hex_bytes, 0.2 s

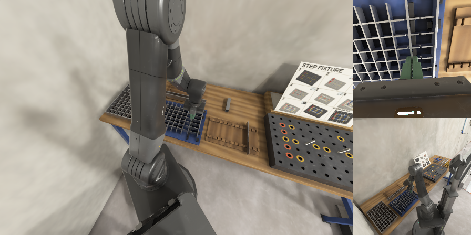R 97 591 431, 0 100 0, 95 0 -31, 2. Base. Head -32 54. Camera 659, 0 81 58, 100 0 0

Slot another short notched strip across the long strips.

7FF79F84E800800800FFF800800800800800
